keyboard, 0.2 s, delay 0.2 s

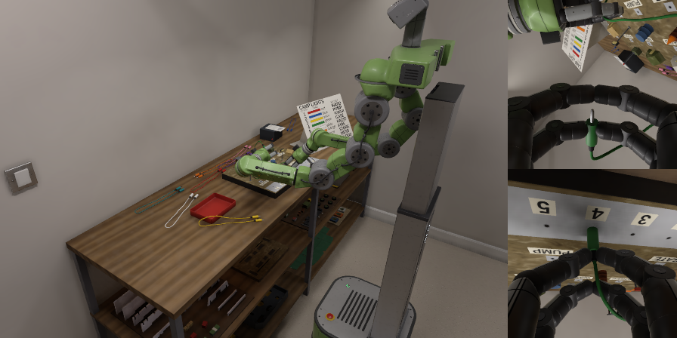R 165 841 1617, -58 77 26, -42 -1 -91, 1, tips 18 -7 146, 18 11 146, -18 6 145, -18 -6 145. L 67 707 1513, 40 16 90, -74 63 21, 0, tips 18 6 130, 18 -4 130, -18 -11 128, -18 11 128. Base. Camera 921, 0 47 89, 100 0 0

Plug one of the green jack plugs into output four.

R> d1 r4 z3 thumb 0 -20 5 index 0 21 5 middle 0 22 6 ring 0 -22 6
